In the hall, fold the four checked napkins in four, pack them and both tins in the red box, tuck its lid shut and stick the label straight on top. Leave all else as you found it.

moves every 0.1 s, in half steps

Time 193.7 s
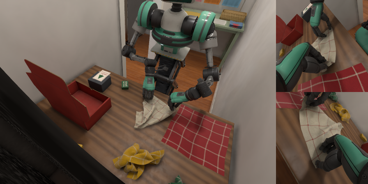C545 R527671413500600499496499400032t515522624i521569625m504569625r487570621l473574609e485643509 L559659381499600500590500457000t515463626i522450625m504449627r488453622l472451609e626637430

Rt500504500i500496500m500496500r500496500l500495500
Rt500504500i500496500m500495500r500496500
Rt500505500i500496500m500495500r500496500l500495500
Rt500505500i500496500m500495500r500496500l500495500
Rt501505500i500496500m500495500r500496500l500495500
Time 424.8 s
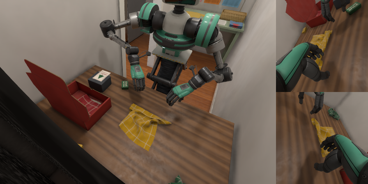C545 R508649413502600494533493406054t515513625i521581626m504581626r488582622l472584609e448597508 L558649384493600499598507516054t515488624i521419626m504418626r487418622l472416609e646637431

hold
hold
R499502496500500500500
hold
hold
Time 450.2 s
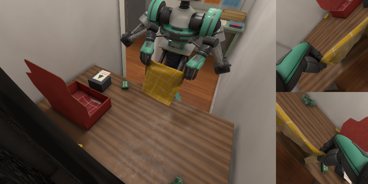C545 R523626444498600491475490404000t514536625i521550625m504549626r488547622l472549609e483624530 L577626413493600493572509569000t514461625i522449626m503452626r487454622l472451610e656636457

B465498502
B480499501
hold
hold
hold
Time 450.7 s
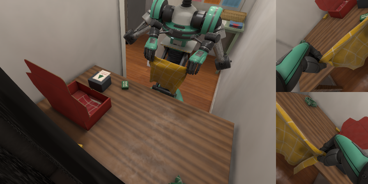C545 R528626453497599490476490404000t514536625i521550625m504549626r488547622l472549609e488624538 L582626421493600493572510569000t514461625i522449626m503452626r487454622l472451610e661636466

hold
hold
hold
hold
hold
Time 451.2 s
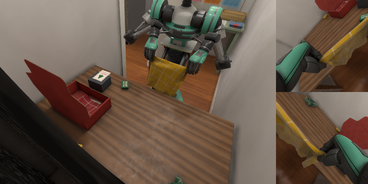C545 R528625454497599490476490404000t514536625i521550625m504549626r488547622l472549609e488624538 L582625422493599493572510569000t514461625i522449626m503452626r487454622l472451610e661636466

hold
hold
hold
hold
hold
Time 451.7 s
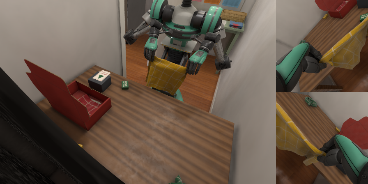C545 R528625453497599490476490404000t514536625i521550625m504549626r488547622l472549609e488624538 L582625422493599493572510569000t514461625i522449626m503452626r487454622l472451610e661636466

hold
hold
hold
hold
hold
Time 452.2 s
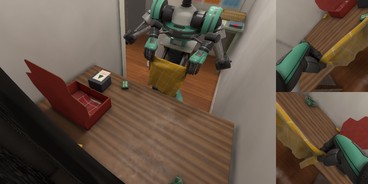C545 R528625453497599490476490404000t514536625i521550625m504549626r488547622l472549609e488624538 L582625422493599493572510569000t514461625i522449626m503452626r487454622l472451610e661636466

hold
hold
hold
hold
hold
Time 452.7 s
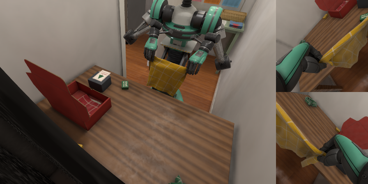C545 R528625453497599490476490404000t514536625i521550625m504549626r488547622l472549609e488624538 L582625422493599493572510569000t514461625i522449626m503452626r487454622l472451610e661636466

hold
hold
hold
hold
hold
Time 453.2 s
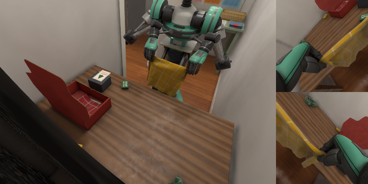C545 R528625453497599490476490404000t514536625i521550625m504549626r488547622l472549609e488624538 L582625422493599493572510569000t514461625i522449626m503452626r487454622l472451610e661636466

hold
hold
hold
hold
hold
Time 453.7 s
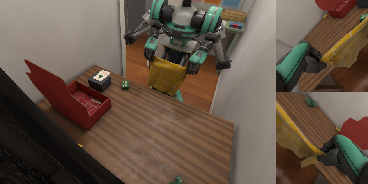C545 R528625453497599490476490404000t514536625i521550625m504549626r488547622l472549609e488624538 L582625422493599493572510569000t514461625i522449626m503452626r487454622l472451610e661636466

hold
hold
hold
R500500500500498500500 L500500500
R500502500500488500500 L499502498500502500500
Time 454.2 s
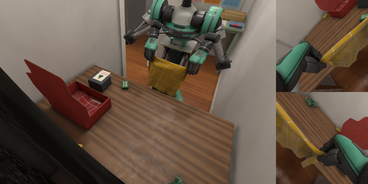C545 R528625453497599490477490403000t514536625i521550625m504549626r488547622l472549609e488624538 L582625422493599493572510569000t514461625i522449626m503452626r487454622l472451610e661636466

R497506499500476500500 L499506496
R496508501500470500500 L499508496500504500500
R497508499500470500500 L498508494500504500500
R497508499500470500500 L498508494500504500500
R497508499500468500500 L499508496500504500500
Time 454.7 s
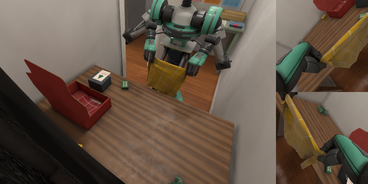C545 R527628453500599490503490401000t514537625i521550626m504549626r488547622l472549609e485623543 L582628420493600493574510566000t515461625i522449626m503452626r487454622l472451610e662636467

R497508499502468499500 L499508496500504500500
R497508499502468499500 L498508494500504500500
R497510499500470500500 L498508494500504500500
R496508498500470500500 L498508494498504501500
R496508498500468500500 L498508494
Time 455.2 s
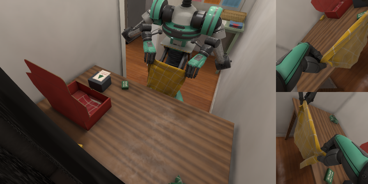C545 R527630453503600491531491405000t514537625i521551626m504549626r488547622l472549609e483622547 L581630419492599493577510563000t515461625i522449626m503452626r487454622l472451610e662636468

R496508498500468500500 L499508496500504500500
R496508501500470500500 L499508496
R496508501500470500500 L498506494501504502500
R497508499501468502500 L498506494
R497508499501470502500 L499506496500504500500
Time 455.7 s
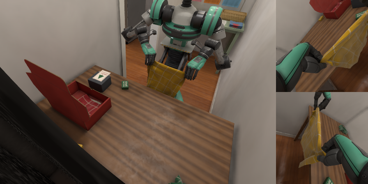C545 R526632452505600492556491418000t515538625i521552626m504549626r488547622l472549609e483621546 L580632418492599494578510561000t515460625i522449626m503452626r487454622l472451610e662637468

R497506499502482499500 L501506497
hold
R498500501500498500500
hold
L502498499
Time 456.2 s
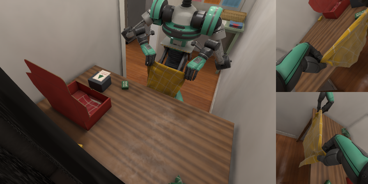C545 R526633452506600493560491421000t515538625i521552626m504549626r488547622l472549609e483621546 L580633418492599494579510560000t515460625i522449626m503452626r487454622l472451610e663637468

hold
hold
hold
hold
hold
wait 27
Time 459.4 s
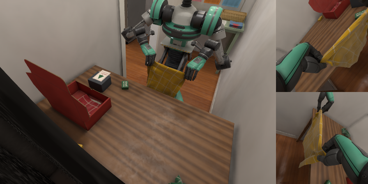C545 R526633452506600493560491421000t515538625i521552626m504549626r488547622l472549609e483621546 L580633417492599494579510560000t515460625i522449626m503452626r487454622l472451610e663637468

R491506487501502502500 L493504486
R482512471500504500500 L486510473498500501500
R477516463500504500500 L482514464
R477516463500504500500 L481516465499500503500
R478516464500506500500 L482514466
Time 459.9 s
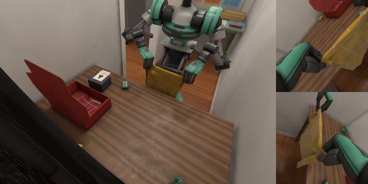C545 R522636445506600493558491419000t515538625i521552626m504549626r488547622l472549609e484621542 L577636411491599493579511560000t515460625i522449626m503452626r487454622l472451610e660636466

R478516464498506501500 L482514466
R476516465498504501500 L482514466497500502500
R478516464498504501500 L482514466
R478516464500506500500 L482514466
R477514463500506500500 L481514465499500503500
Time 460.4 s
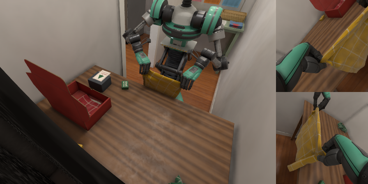C545 R517640436505600492554490417000t515538625i521552626m504549626r488547622l472549609e486621536 L572640402490599492579512560000t515460625i522449626m503452626r487454622l472451610e655636463

R477514463497504499500 L482516466
R478516464497506499500 L482514466498498504500
R476516465497512499500 L481514465
R476516465494516499500 L480516463495498503500
R476518465492518498500 L480518463495496506500
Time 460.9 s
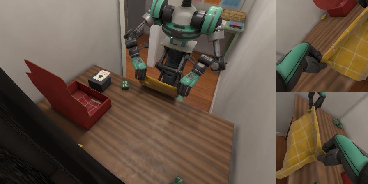C545 R511644426506599489547488413000t515538625i521552626m504549626r488547622l472549609e489621531 L566644393489599491578515561000t515460625i522449626m503452626r487454622l472451610e649635461

R478520464492520498500 L480518463495496506500
R478518464492520498500 L480518463496496505500
R476518465492520498500 L481518465496496505500
R476518465492520498500 L479516466496496505500
R479520466492520498500 L478518464496496505500
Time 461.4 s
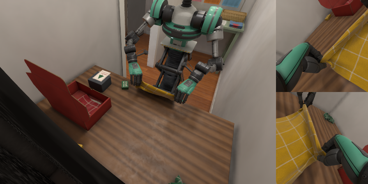C545 R505649416506598481531481407000t515538625i521552626m504549626r488547622l472549609e492623529 L561649384485598487575520563000t515460625i522449626m503452626r487454622l472451610e644635459

R479520466492518498500 L480516463495496506500
R479520466492520498500 L480518463495496506500
R479518466492522498500 L481516465493494507500
R480518468489524498500 L480516468491494508500
R480518470487524499500 L481518469491496508500
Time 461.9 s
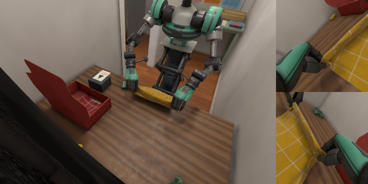C545 R500654407504596473513473405000t515538625i521552626m504549626r488547622l472549609e496625526 L555654374480596482571527565000t515460625i522449626m503452626r487454622l472451610e638635458

R482518471487524502500 L481516469491496508500
R481516469487524502500 L481516469490494510500
R483516468487524502500 L483518468490494510500
R481518469488524501500 L483518468491496508500
R482518471488522501500 L482514471492496510500
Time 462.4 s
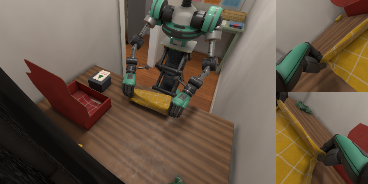C545 R495659398496593463492463408000t515538625i521551626m504549626r488547622l472549609e502628523 L550659365474593474566537565000t515460625i522449626m503452626r487454622l472451610e633634457

R490510482493514500500 L490508482495496506500
R497504495496506501500 L497504495
L500498500
hold
hold
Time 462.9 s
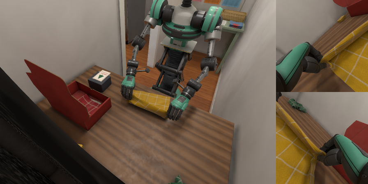C545 R493660396494591459486459410000t515538625i521551626m504549626r488547622l472549609e505629521 L548660363472591471564541565000t515460625i522449626m503452626r487454622l472451610e631634457

hold
hold
L500498500
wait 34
R507500495 L501500484498500501500
R512500489500502500500 L501500473497500502500
R514502485 L502502467498500504500
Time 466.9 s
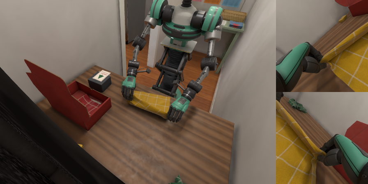C545 R495660394494591460486459410000t515538625i521551626m504549626r488547622l472549609e506629520 L548660359471591470564542565000t515460625i522449626m503452626r487454622l472451610e630632456

R514502485500502500500 L500502468498500504500
R514500485500502500500 L500500468
R515500487500502500500 L500500468497500502500
R514502488500502500500 L502502467497500502500
R514502488500502500500 L501502470497500502500
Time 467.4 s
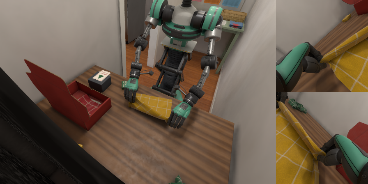C545 R498661391493591460484459410000t515538625i521551626m504549626r488547622l472549609e510628517 L548661350469589468563545564000t515460625i522449626m503452626r487454622l472451610e626626451

R514500485500502500500 L501502470497500502500
R514502488 L501502470498500504500
R510500493 L501500480
L500498493498500501500
hold
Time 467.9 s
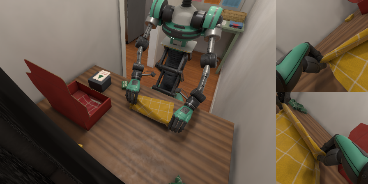C545 R501661388493591460484459410000t515538625i521551626m504549626r488547622l472549609e512627514 L548661345467588467562547563000t515460625i522449626m503452626r487454622l472451610e622621448

hold
hold
Rt501512496m501497498r500501500l500501500 Lt501488496i499507497m501503498r500499500
Rt500502498i500501500m500506500r499508501l498508502 Lt501498498i500497500m501493500r499492501l498493501
Rt500486500i500519501m500517501r499525502l497522502 Lt500516500i500483502m500477501r498475502l497480502
Rt500475500i500530501m500526500r498532500l500528500 Lt500527500i499474500m501469500r500468500l501468500
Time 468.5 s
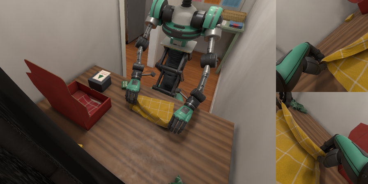C545 R501661388493591460484459410016t515531625i521562627m504561627r486564624l469564612e512627514 L548661345467588466562547563015t515468625i522439627m503437626r486437624l469436611e622621448

Ri500524500r500525499 Lt500525500r500477499
Ri500513498m500513498r501511498l501511499 Li499485498r502490498
Rm500508499r502504499l502507499 Li500493499r501495499l501496499
hold
Rr500501500l501503499 Lr500498500
hold
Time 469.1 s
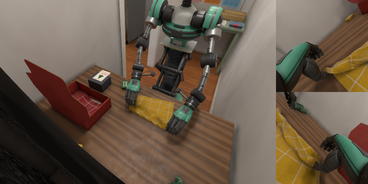C545 R501661388493591460484459410054t515513625i521581625m504581625r487582622l472584609e512627514 L548661345467588466562547563054t515488624i521419625m504419626r488418622l472417610e622621448

hold
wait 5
R499478503504496499500 L505476507503504498500
R498456508507490500500 L506454513505508494500
R499442513509486499500 L510444515507510493500
R503448515511484498500 L511450519507510493500
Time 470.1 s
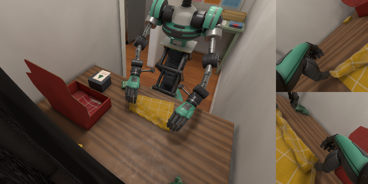C545 R501654390495593464489463408054t515513625i521581625m504581625r487582622l472584609e508624514 L550654347469590471566543561054t515488624i521419625m504419626r488418622l472417610e625621447

R509466523510480500500 L511466534505518489500
R515486533511474502500 L512486550505526487500
R518496541514472503500 L515496560507532485500
R520496540514472503500 L516496562507532485500
R520496540514472503500e476492514 L516498562507532485500
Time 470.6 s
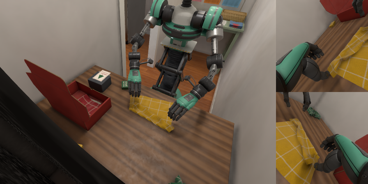C545 R505650399500596473510473404054t515513625i521581625m504582625r487582622l472584609e502623518 L553649360474595481583532547054t515488624i521419625m504419626r488418622l472417610e634623447

R519498538513470501500e476490511 L516498562509532484500
R519498538513470501500 L516498562509532484500
R520498540514472503500 L513498561507532485500
R520496540514472503500 L513498561507534485500
R520496540514472503500 L514498563506534484500
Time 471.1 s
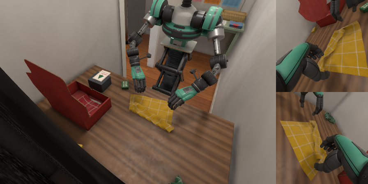C545 R510649410503599485536485408054t515513625i521581625m504582625r487582622l472584609e497621520 L558649377484598493596517522054t515488624i521419625m504419626r488418622l472417610e640623447

R519498538514472503500 L514496563506532484500
R517498535513474501500 L514498559507530485500
R511498524507482500500 L508500536506520491500
L502500513
hold
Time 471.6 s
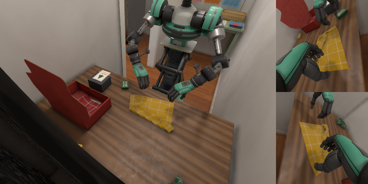C545 R513649417504600493552492415054t515513625i521581625m504582625r487582622l472584609e496620521 L561649389493600499600507502054t515488624i521419625m504419626r488418622l472417610e642622447

hold
B500500501
B500498511
B501495528
B502493544
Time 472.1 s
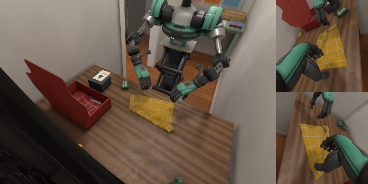C545 R517649414504600494555492417054t515513625i521581625m504581625r487582622l472584609e496620518 L566649388493600499600507506054t515488624i521419625m504419626r488418622l472417610e644622449

B502492550
B502493545
B501495530
hold
hold
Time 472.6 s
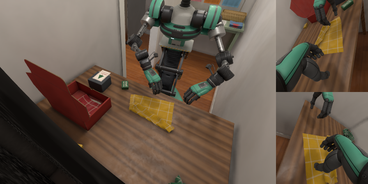C545 R531649406505600494565493425054t515513625i521581625m504582625r487582622l472584609e497620506 L583649386493600498598507519054t515488624i521419625m504419626r488418622l472417610e653622457

hold
hold
hold
R482510502501494502500t500502500i500499500r500499500l500498500 L481510508500502500500t500499500i500501500m500501500r500502500l500501500
R467518505501486502500t500506499i500497500m500499500 L462518516501506497500
R457524505501484502500t500501500i500499500m500498500l500499500 L452524518501508497500
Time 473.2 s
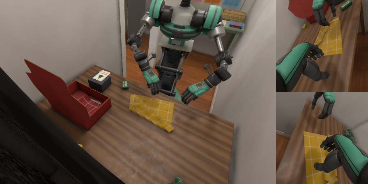C545 R528651407504600495569494428051t515515624i521580625m504581625r487581622l472582609e496619506 L579651388494600499598507517053t515487624i521420625m504420626r488419622l472417610e651623457

R457524505501484502500r500499500 L451522517501506497500t500499500
R458524507502484503500 L454524517501506497500
R460522506502484503500 L455524519501506497500
R460522506502484503500 L455524519499506496500
R460524506502484503500 L453524520501506497500
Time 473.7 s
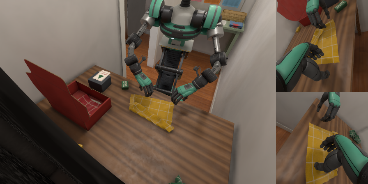C545 R517657408503600497579496439051t515514625i521580625m504580625r487580622l472582609e496617505 L567657393497600500599503511052t515486624i521420625m504420626r488420622l472418610e643624457

R460524506501484502500 L452522518501508497500
R460522506503484501500 L454524517501508497500
R460522506504484502500 L455522519499506498500
R462522504502486503500 L458522517499506498500
R476514504501490502500 L474514511
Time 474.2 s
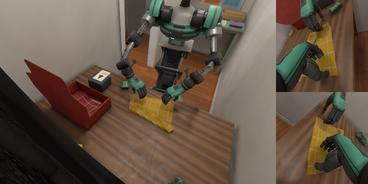C545 R506664410501600500587499451051t515514625i521580625m504580625r487580622l472582609e497612500 L555664397499600500600501505052t515486624i521420625m504420626r488420622l472418610e635625457

hold
hold
hold
hold
hold
